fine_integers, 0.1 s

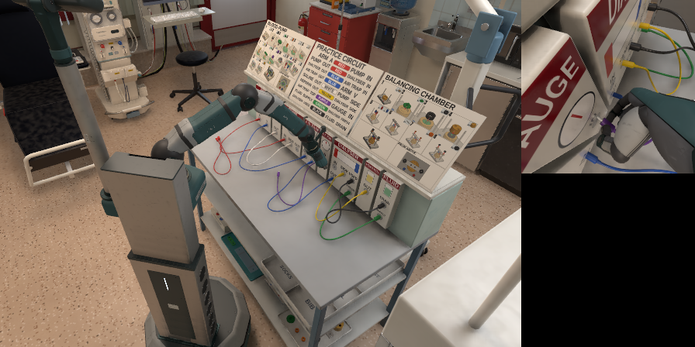R 499 -533 980, 72 3 -69, -55 -59 -60, 1, tips 18 35 105, 19 57 108, 6 45 63. Base. Camera -825 -526 1978, 75 16 -64, 21 -98 0
49900,-53295,98038,-23118,11549,-9679,74,1819,3527,10535,1862,5658,10770,638,4544,6263,0,0,0

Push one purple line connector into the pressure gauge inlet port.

49939,-53758,98430,-23126,11552,-9671,40,2103,5296,9451,2238,3966,9630,639,4542,6273,1,-2,-1
